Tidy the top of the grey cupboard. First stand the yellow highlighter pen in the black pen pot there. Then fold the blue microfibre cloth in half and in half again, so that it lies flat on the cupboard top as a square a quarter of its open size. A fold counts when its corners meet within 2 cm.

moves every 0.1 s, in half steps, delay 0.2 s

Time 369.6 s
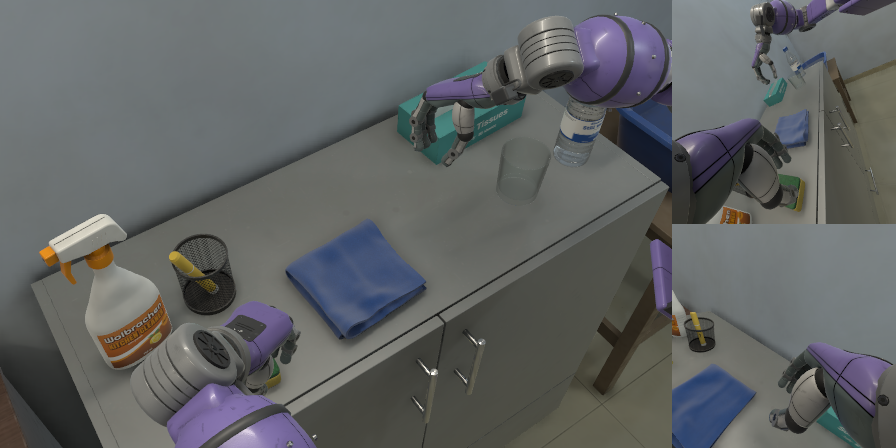C550 R535675437481596481429500570032t515523624i521570625m504570625r488570622e631657446 L479682353497600509459507409031t515476624i524430625m506430625r490460566e514648274

hold
hold
hold
hold
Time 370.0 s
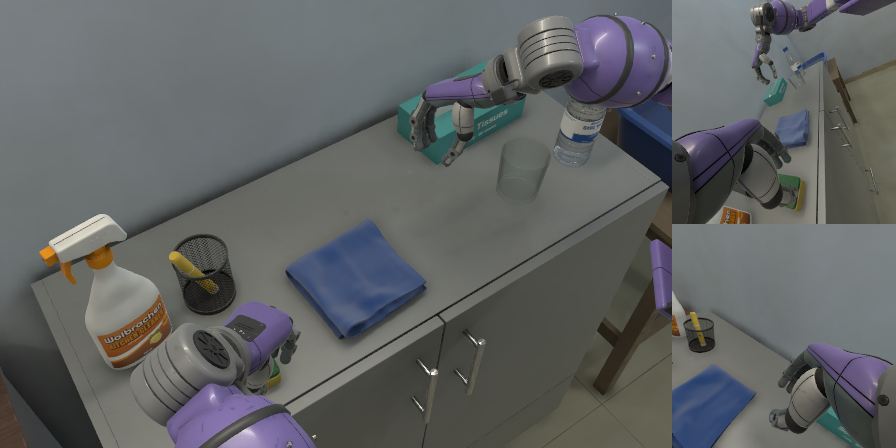C550 R535675437481596481429500570032t515523624i521570625m504570625r488570622e631657446 L479682353497600509459507409031t515476624i524430625m506430625r490460566e515648273

hold
hold
hold
hold
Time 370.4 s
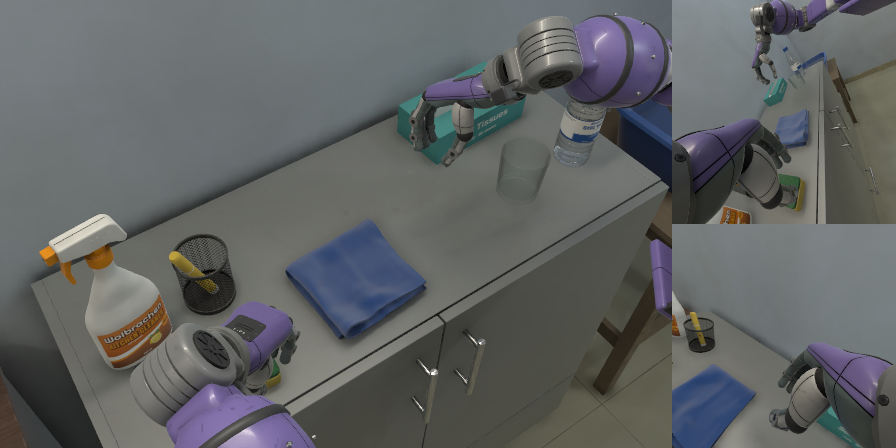C550 R535675437481596481429500570032t515523624i521570625m504570625r488570622e631657446 L479682353497600509459507409031t515476624i524430625m506430625r490460566e515648273

done
